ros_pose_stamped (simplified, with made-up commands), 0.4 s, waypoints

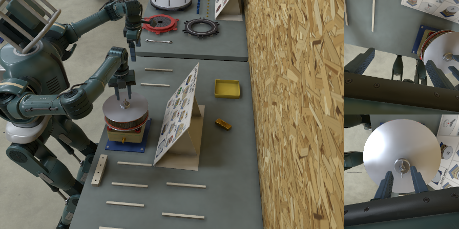R 407 -18 1052, 0 0 -100, 97 24 0, 38. L 431 185 1149, 0 0 -100, 0 -100 0, 110. Base. Camera 743 -1135 2019, -8 72 -68, 99 10 -1
right_pose: {position: {x: 0.4067, y: -0.0181, z: 1.0520}, orientation: {x: -0.615, y: -0.789, z: 0.001, w: 0.000}}
right_gripper: {position: 0.0378}
left_pose: {position: {x: 0.4308, y: 0.1850, z: 1.1489}, orientation: {x: 1.000, y: 0.000, z: 0.000, w: 0.000}}
left_gripper: {position: 0.1100}
base: {forward: 0.0000, left: 0.0000, turn_left: 0.000}

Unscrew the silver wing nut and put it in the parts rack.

right_pose: {position: {x: 0.4078, y: -0.0206, z: 1.0236}, orientation: {x: -0.615, y: -0.789, z: 0.001, w: 0.000}}
right_gripper: {position: 0.0281}
left_pose: {position: {x: 0.4308, y: 0.1849, z: 1.1488}, orientation: {x: 1.000, y: 0.000, z: -0.001, w: 0.000}}
base: {forward: -0.0002, left: 0.0000, turn_left: 0.000}
